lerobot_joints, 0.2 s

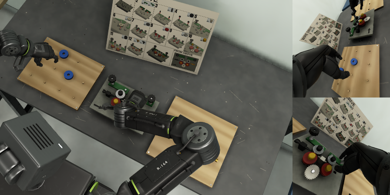R joints 101 31 -127 124 35 -70 114, 474 -85 118, 9 0 -100, 100 0 9, 13, tips 13 21 104, 13 58 105, 5 36 61, -8 34 55, -18 33 49. L joints 77 81 -91 119 87 -42 -9, 449 277 147, 0 -1 -100, -71 70 0, 28, tips 12 -12 104, 12 -67 105, 5 -37 62, -8 -34 55, -18 -33 50. Torso joints 807. Base. Camera 34 -251 1396, 35 10 -93, 46 -89 8
{"right_j1.pos": 101.4, "right_j2.pos": 30.7, "right_j3.pos": -126.8, "right_j4.pos": 124.3, "right_j5.pos": 34.7, "right_j6.pos": -69.5, "right_j7.pos": 114.1, "right_grip.pos": 16, "right_thumb_x.pos": 12.6, "right_thumb_y.pos": 21.4, "right_thumb_z.pos": 104.3, "right_index_x.pos": 12.9, "right_index_y.pos": 58.0, "right_index_z.pos": 105.2, "right_middle_x.pos": 5.1, "right_middle_y.pos": 36.3, "right_middle_z.pos": 60.9, "right_ring_x.pos": -8.0, "right_ring_y.pos": 34.0, "right_ring_z.pos": 55.2, "right_little_x.pos": -17.9, "right_little_y.pos": 33.1, "right_little_z.pos": 49.4, "left_j1.pos": 77.0, "left_j2.pos": 81.0, "left_j3.pos": -91.1, "left_j4.pos": 118.6, "left_j5.pos": 87.2, "left_j6.pos": -41.9, "left_j7.pos": -9.1, "left_grip.pos": 34, "left_thumb_x.pos": 12.4, "left_thumb_y.pos": -11.5, "left_thumb_z.pos": 104.4, "left_index_x.pos": 12.5, "left_index_y.pos": -67.0, "left_index_z.pos": 105.4, "left_middle_x.pos": 5.2, "left_middle_y.pos": -36.5, "left_middle_z.pos": 62.2, "left_ring_x.pos": -8.3, "left_ring_y.pos": -33.9, "left_ring_z.pos": 55.2, "left_little_x.pos": -17.9, "left_little_y.pos": -32.8, "left_little_z.pos": 49.9, "t1.pos": 807.0, "forward.pos": 0.0, "left.pos": 0.0, "turn_left.pos": 0.0}

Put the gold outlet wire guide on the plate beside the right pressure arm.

{"right_j1.pos": 103.5, "right_j2.pos": 44.4, "right_j3.pos": -130.6, "right_j4.pos": 129.0, "right_j5.pos": 30.2, "right_j6.pos": -64.9, "right_j7.pos": 107.7, "right_grip.pos": 16, "right_thumb_x.pos": 12.8, "right_thumb_y.pos": 22.1, "right_thumb_z.pos": 104.4, "right_index_x.pos": 12.7, "right_index_y.pos": 57.0, "right_index_z.pos": 105.2, "right_middle_x.pos": 5.1, "right_middle_y.pos": 36.5, "right_middle_z.pos": 61.3, "right_ring_x.pos": -8.0, "right_ring_y.pos": 34.0, "right_ring_z.pos": 54.7, "right_little_x.pos": -17.4, "right_little_y.pos": 33.2, "right_little_z.pos": 49.7, "left_j1.pos": 76.9, "left_j2.pos": 80.9, "left_j3.pos": -91.1, "left_j4.pos": 118.6, "left_j5.pos": 87.0, "left_j6.pos": -41.8, "left_j7.pos": -9.0, "left_grip.pos": 35, "left_thumb_x.pos": 12.4, "left_thumb_y.pos": -11.4, "left_thumb_z.pos": 104.4, "left_index_x.pos": 12.5, "left_index_y.pos": -66.8, "left_index_z.pos": 105.4, "left_middle_x.pos": 5.2, "left_middle_y.pos": -36.5, "left_middle_z.pos": 62.3, "left_ring_x.pos": -8.3, "left_ring_y.pos": -33.8, "left_ring_z.pos": 54.6, "left_little_x.pos": -17.4, "left_little_y.pos": -32.9, "left_little_z.pos": 49.3, "t1.pos": 808.3, "forward.pos": 0.1, "left.pos": 0.1, "turn_left.pos": 0.0}
